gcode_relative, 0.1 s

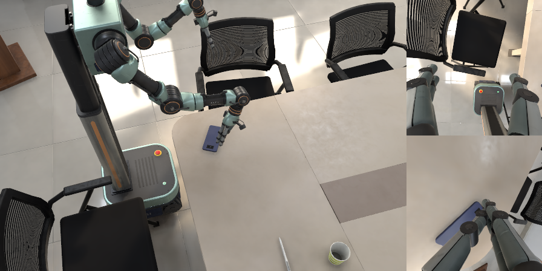R 470 -303 74, -39 -23 -89, -78 -42 46, 0, tips 0 23 143, 12 23 157, -12 23 157. L 542 238 252, 25 0 -97, 0 -100 0, 126, tips 0 75 145, 12 -74 147, -12 -74 147. Camera 170 -1320 1477, 12 60 -79, 97 -25 -4

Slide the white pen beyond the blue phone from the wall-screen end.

T1 G91 G1 X1.1 Y-24.7 Z2.7 A-0.8 B0.7 C3.0 S0.0
T2 G91 G1 X0.1 Y0.1 Z1.6
